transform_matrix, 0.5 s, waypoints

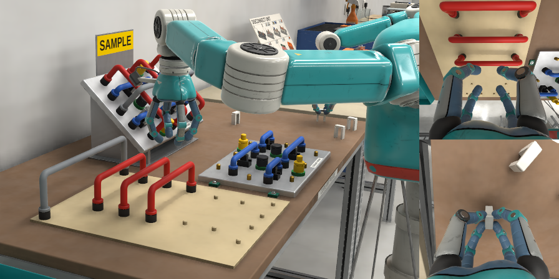R 371 -495 41, 0 0 -100, 44 90 0, 16, tips 0 -14 122, 16 0 122, 0 15 122, -16 0 122. L 468 347 147, 0 0 -100, 71 -70 0, 41, tips 0 27 123, 28 0 123, 0 -28 123, -28 0 123. Base. Camera -67 1396 477, 38 -88 -27, -91 -41 3
right matrix: -0.898 0.441 0.000 0.371 0.441 0.898 0.001 -0.495 0.000 0.001 -1.000 0.041; gripper: 0.016; thumb: 0.000 -0.014 0.122; index: 0.016 0.000 0.122; middle: 0.000 0.015 0.122; ring: -0.016 0.000 0.122
left matrix: 0.705 0.710 -0.001 0.468 0.710 -0.705 0.003 0.347 0.002 -0.003 -1.000 0.147; gripper: 0.041; thumb: 0.000 0.027 0.123; index: 0.028 0.000 0.123; middle: 0.000 -0.028 0.123; ring: -0.028 0.000 0.123
base: 0.000 0.000 0.000

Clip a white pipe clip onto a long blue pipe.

right matrix: -0.893 0.449 0.000 0.369 0.449 0.893 0.001 -0.492 0.001 0.001 -1.000 0.099; gripper: 0.001; thumb: 0.000 0.008 0.107; index: -0.016 0.000 0.099; middle: 0.000 -0.016 0.099; ring: 0.015 0.000 0.099
left matrix: 0.705 0.710 -0.001 0.468 0.710 -0.705 0.003 0.347 0.002 -0.002 -1.000 0.147
